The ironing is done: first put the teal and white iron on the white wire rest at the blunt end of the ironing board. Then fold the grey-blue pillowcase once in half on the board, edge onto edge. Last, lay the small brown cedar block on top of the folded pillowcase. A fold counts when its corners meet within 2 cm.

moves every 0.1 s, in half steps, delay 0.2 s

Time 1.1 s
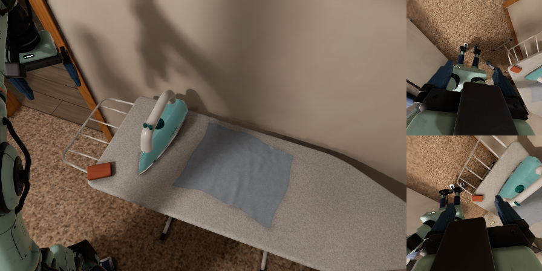C560 R419616346500600500589500545094e434577276 L342608311500600500589500545094e328578244

hold
R507502499500502500500
R517506498500506500496
R540516497500514500500
R563524496500522500497
R585532495500532500500
R604540492500538500496
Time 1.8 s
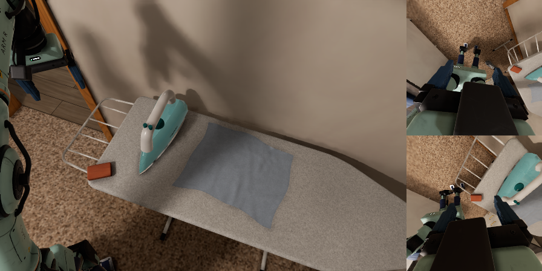C560 R423617346500600500592500540087e434576275 L342608311500600500589500545094e328578244

R613544493500540500500
R617544492500542500497
R617544492500542500500
R618544493500542500496
R614544492500540500500
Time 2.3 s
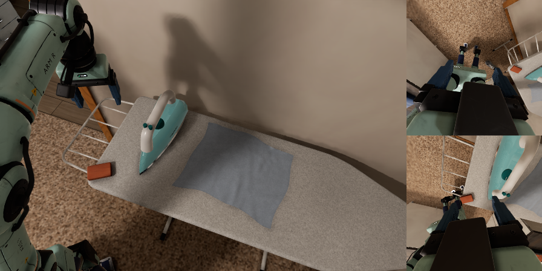C560 R446626345500600500599500513080e437576271 L342608311500600500589500545094e328578244

R605540494502538499500
R584532494502530499500
R561522495500522497500
R537514497499512498500
hold
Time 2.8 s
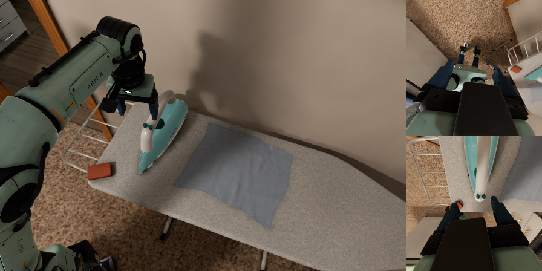C560 R468634343499600500599501486076e438577274 L342608311500600500589500545094e328578244

R506502500500502500500
R500500500
hold
hold
R502504509500504500500
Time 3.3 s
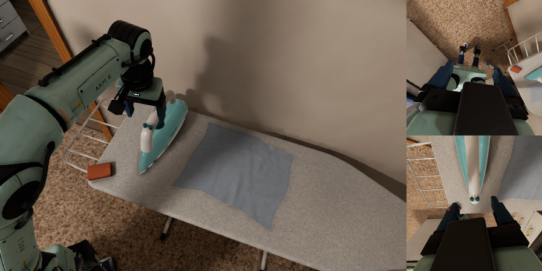C560 R471635343500600500598500482076e439578275 L342608311500600500589500545094e328578244

R506510516500508500493
R512524529500518500500
R515536539500526500494
R515552539500522500500
R512562532500514500493
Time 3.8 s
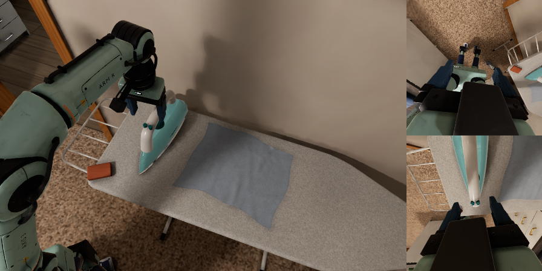C560 R472638346500600500597500476062e439579278 L342608311500600500589500545094e328578244

R507570518
R502570506
R501558502
R500540500
R500522500
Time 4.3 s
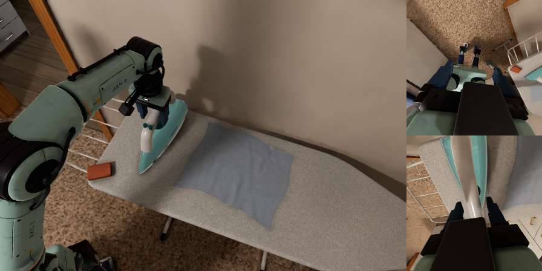C560 R474653351500600500595500467056e440583286 L342608311500600500589500545094e328578244

hold
hold
hold
R500500500500500500460
R500500500500500500460
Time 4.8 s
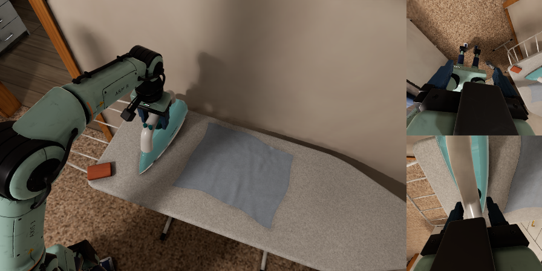C560 R474655351500600500595500467056e440583286 L342608311500600500589500545094e328578244

R500500500500500500460
R500500500500502500490
R500500500500502500490
R500500500500502500490
hold
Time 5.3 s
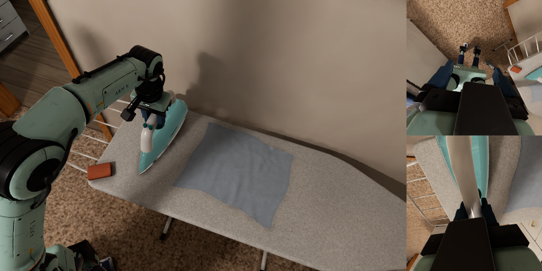C560 R474655351500600500595500468033e440583286 L342608311500600500589500545094e328578244

hold
hold
R500490500
R500478500
R498456494
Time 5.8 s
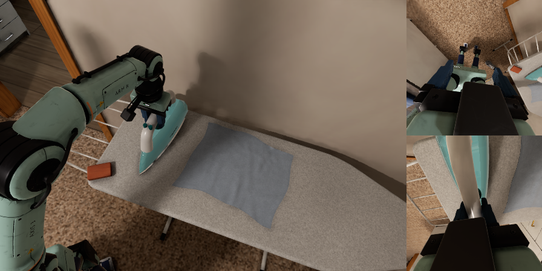C560 R474655351500600500595500468033e440583286 L342608311500600500589500545094e328578244

R497434490
R495432485
R497438487
R498460491
hold
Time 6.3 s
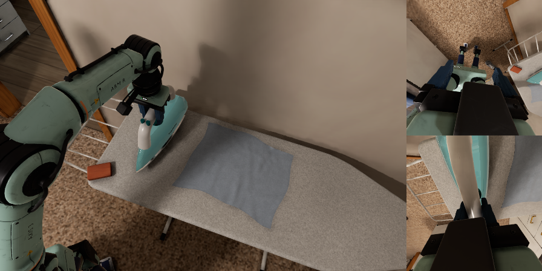C560 R473646349500600499594500467033e440582283 L342608311500600500589500545094e328578244

hold
hold
hold
hold
R486492502
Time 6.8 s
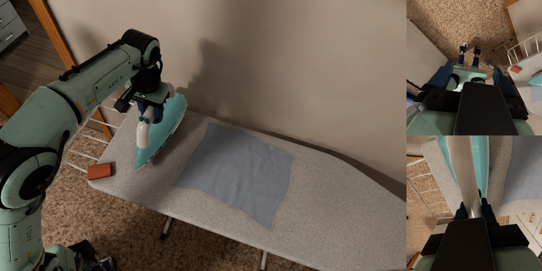C560 R473644349500600499594500467033e440581282 L342608311500600500589500545094e328578244

R468492506
R435492516503498500500
R408492521
R383492527
R372490529
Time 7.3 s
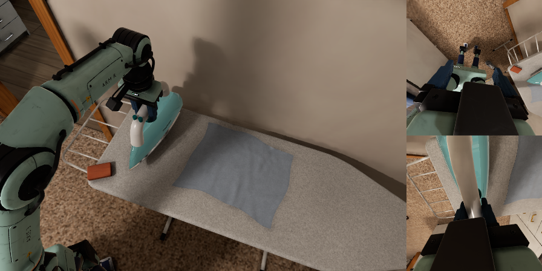C560 R465644351500600500594500467033e438580281 L342608311500600500589500545094e328578244

R364490530
R363492531
R363492531501498502500
R369496531
R390510526
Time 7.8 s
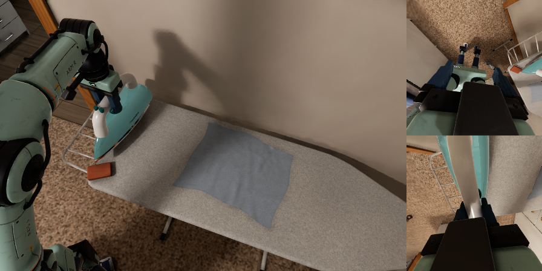C560 R437644358500600500594500467033e435580283 L342608311500600500589500545094e328578244

R418528518
R453546509500498500500
R479556503
R494556500
R499546498
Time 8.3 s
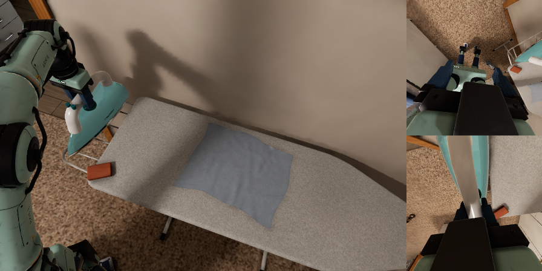C560 R420652362499600500595501468033e432582288 L342608311500600500589500545094e328578244

R499532498
R499520498
R502510499
hold
R502500499
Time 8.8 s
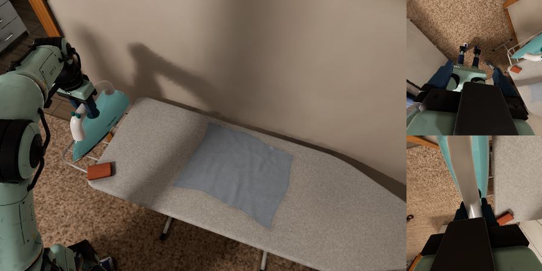C560 R420660362499600500595501468033e431583290 L342608311500600500589500545094e328578244

hold
hold
R500492500
hold
hold
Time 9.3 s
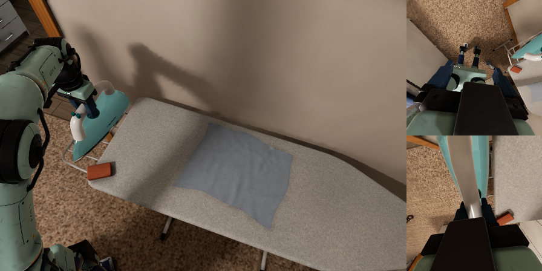C560 R420660362499600500595501468033e432583290 L342608311500600500589500545094e328578244

hold
hold
hold
hold
hold
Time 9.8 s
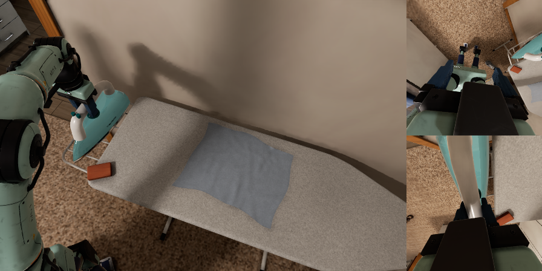C560 R420660362499600500595501468033e431583290 L342608311500600500589500545094e328578244

R499500498500500500529
hold
hold
hold
R502500499
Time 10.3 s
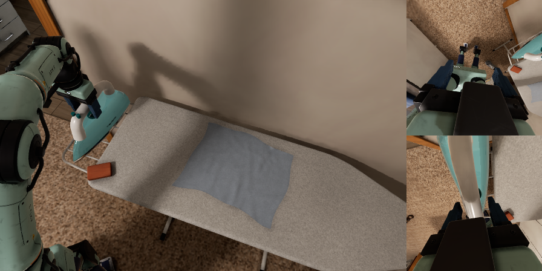C560 R420660362499600500595501468062e431583290 L342608311500600500589500545094e328578244

R502492499
R502474499499502498500
R500442500
R507416496
R534414481500506500500
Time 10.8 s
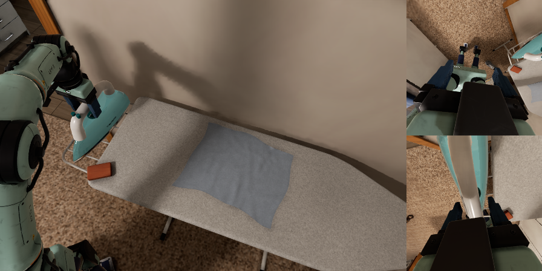C560 R420656362500600500595500468062e431583289 L342608311500600500589500545094e328578244

R567432461500512500495
R595462445500518500500
R611486436500520500500
R617502434500520500500
R619510432500522500494
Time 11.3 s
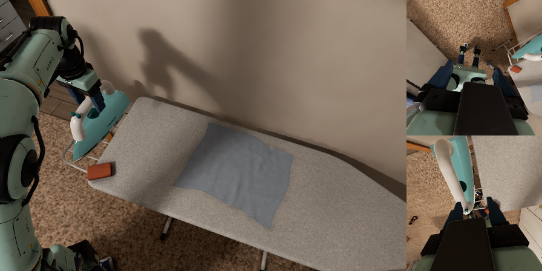C560 R434643354500600500592500460057e435578279 L342608311500600500589500545094e328578244

R619516432500522500500
R620518431499524498500
R619522432499524498500
R617524434500524500495
R617526434500522500500
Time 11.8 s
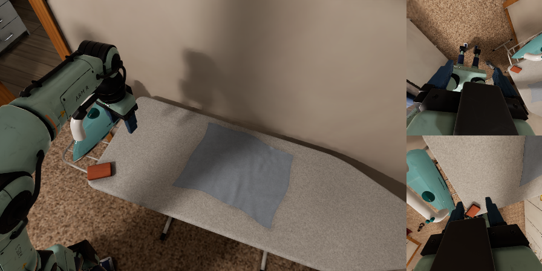C560 R457646341500600500584500446051e438576270 L342608311500600500589500545094e328578244

R617526434500522500500
R619528432499522498500
R617528434499522498495
R617528434500522500500
R617528434500522500500
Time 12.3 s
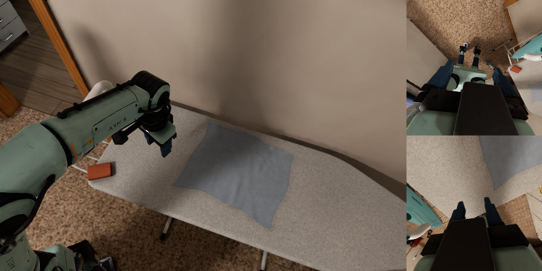C560 R484652325500600500573500432041e440576268 L342608311500600500589500545094e328578244

R619526432502522499500
R619526432500522497495
R619526432500522497500
R617528434499522498500
R619528432500524500500
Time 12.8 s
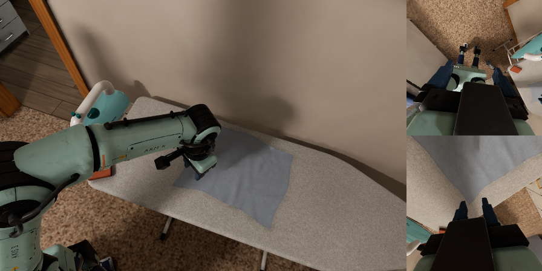C560 R510658310500600500561500421036e444581279 L342608311500600500589500545094e328578244

R619530432500524500492
R619530432502522499500
R617530434500522497500
R616532432500522497500
R613538435499522498500
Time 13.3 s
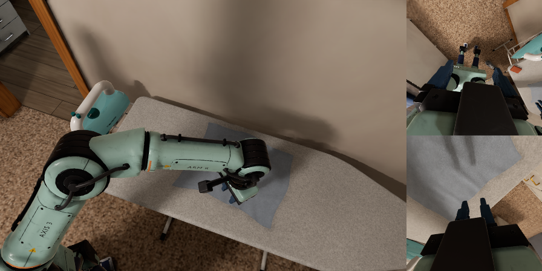C560 R535664296500600500547500412028e461597290 L342608311500600500589500545094e328578244

R605544438500514500500
R593546446
R570540458
R547528472
R525516486
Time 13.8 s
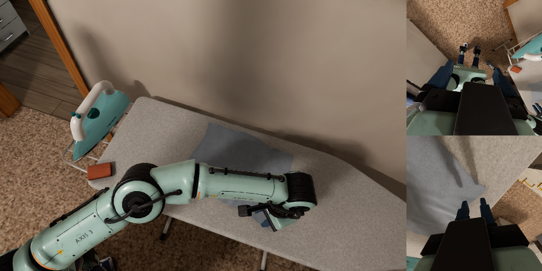C560 R556673284499600500538500408028e482617282 L342608311500600500589500545094e328578244

hold
hold
hold
hold
R500504500500496500500
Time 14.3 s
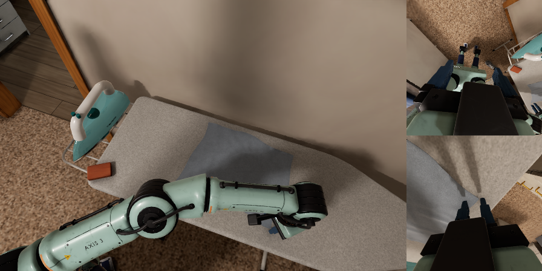C560 R560675282500600500538500407028e485621279 L342608311500600500589500545094e328578244

R500510500500492500500
R500520497500486500500
R500526497500482500500
R499526496500482500500
R500522497500486500500
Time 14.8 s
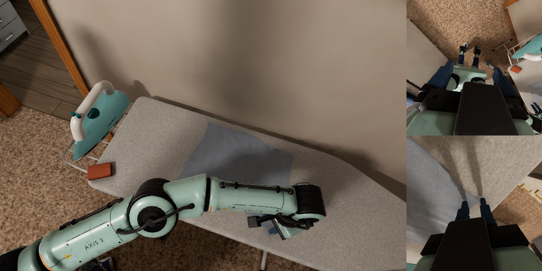C560 R560678282500600500544500410028e485621280 L342608311500600500589500545094e328578244

R500514497500492500500
hold
hold
hold
R502504499
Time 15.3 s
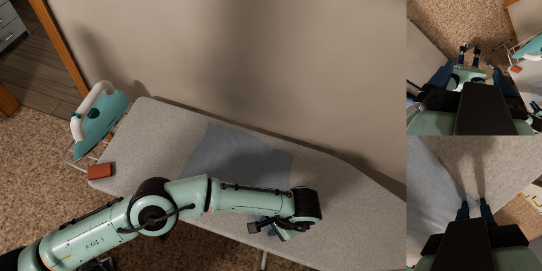C560 R560680281500600500550500413028e485622280 L342608311500600500589500545094e328578244

R502508499
hold
hold
hold
R500506500
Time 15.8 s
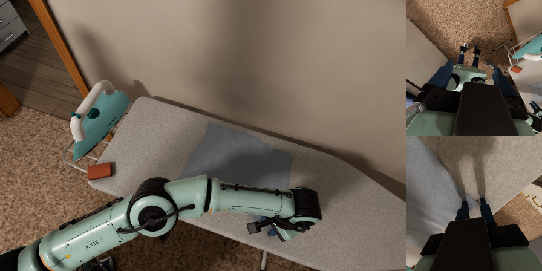C560 R560680281500600500550500413029e485622280 L342608311500600500589500545094e328578244

R500504500499500498492
R498504501
R498504504500500500487
R497504505
R497506508498500501495
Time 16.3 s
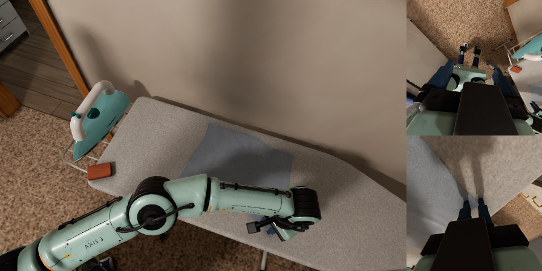C560 R559680282500600500550500413014e484621281 L342608311500600500589500545094e328578244

R494504511
R494504511500500500495
R493504514
R494504511
hold
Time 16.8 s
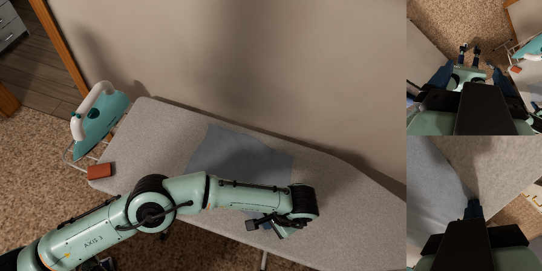C560 R558680283500600500550500413002e483620282 L342608311500600500589500545094e328578244

hold
R498504504500498500490
hold
R498494504
R498482504
